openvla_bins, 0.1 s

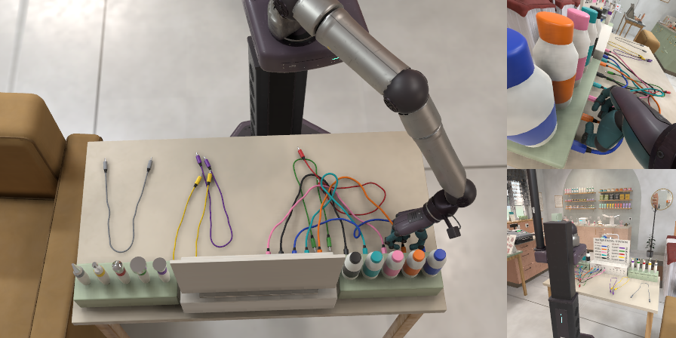R 406 217 1823, 1 72 69, -100 -1 3, 13, tips 17 27 106, 17 66 108, 7 44 73, -10 40 63, -22 39 59. Base. Camera 2581, -1 -44 -90

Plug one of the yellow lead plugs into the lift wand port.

119 118 126 128 123 117 34 128 129 127 128 128 128 128 128 128 128 128 129 128 128 128 128 128 128
